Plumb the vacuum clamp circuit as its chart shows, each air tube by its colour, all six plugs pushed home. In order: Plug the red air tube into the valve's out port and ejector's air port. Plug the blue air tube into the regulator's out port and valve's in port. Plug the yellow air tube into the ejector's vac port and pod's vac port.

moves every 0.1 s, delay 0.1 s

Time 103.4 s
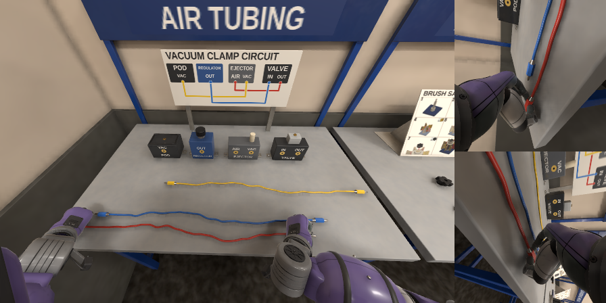C545 R568635288571571499501500600001t519535606i518558608m506544565r490541557e603590236 L376634294429571504495500400001t519465606i518442608m507456565r490459557e415591195 E502545

R501488512500494499500t500514492i503485491m500500497r500501498 L505483521500511502500t500488493i503513492m500500497r500499498
R501487516500492499500t499510495i502489494 L507484526501515502500t500491495i502510494m500499498
R501486520500490498500t499509495m500501499r499501499 L508483530501517502500r499498499
R501486523501488498500 L509483531501517502500t500489494i502512493m500499500
R501487524501486499500t500511494i502488493m500501500 L513486530501517502500t500487493i503514492r500499500
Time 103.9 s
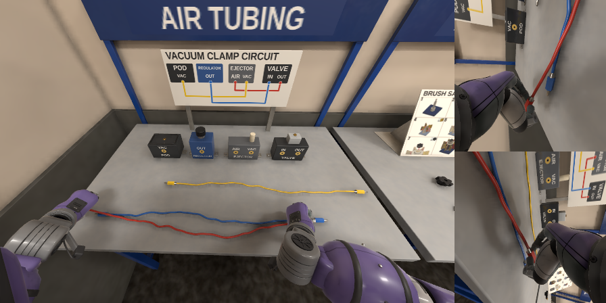C545 R569628298572568512484500599002t518534606i518558608m506545562r489543555e607586240 L381625310430568524468500405002t519466606i518442608m507455562r489457555e401583202 E502545

R502488523500486499500 L519489529501517502500t501484491i504516490m500500501r500500501
R502488524500486498500t500513492i503486491 L528491528501517502500t500487493i503514491
R502489525501486498500t501516491i504484490 L536493527501517502500t500489495i502512493
R503491524501486499500t501518489i504482487e513480506 L541496525502517501500
R504492523501486499500t502520488i505480486 L544498524502516501500t501487493i503514491
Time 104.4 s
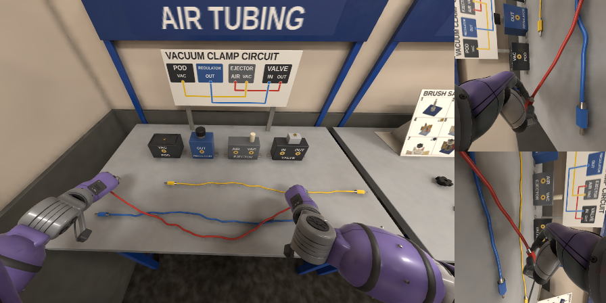C545 R569621312569566531459500591002t518534606i518558608m506545562r489543555e614576243 L397620326439564546440500420002t518466606i518442608m507455563r489457556e393578214 E502545

R505494523501486499500t502522486i505479484 L546498524502516501500t501484491i503516489
R505496524501486499500 L546497524502516501500t501482490i504518488
R505497524501485499500 L546497523501516501500t502480488i504520486
R505497524501485499500 L546497522501516501500t502478486i504522484
R505497523501486499500 L546498518502515500500
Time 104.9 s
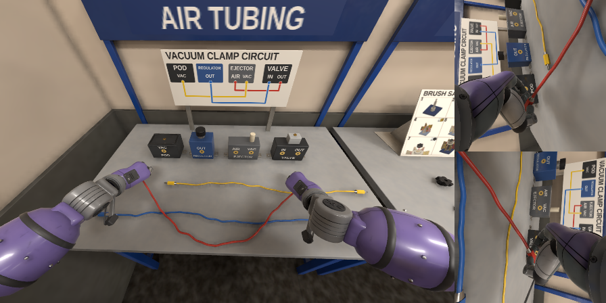C545 R571619326560563550436500577002t518535606i518558608m506545562r489543555e619567244 L423618339453561564419500442002t518466606i519443608m507455563r489457556e393580229 E502545

R505498523502486499500 L548499515502514500500
R506498522502486499500 L550499511501513500500
R506498520501486499500 L551499508501512500500
R507498519501485499500 L553500507502512500500
R507499516502485499500 L553501506502512500500
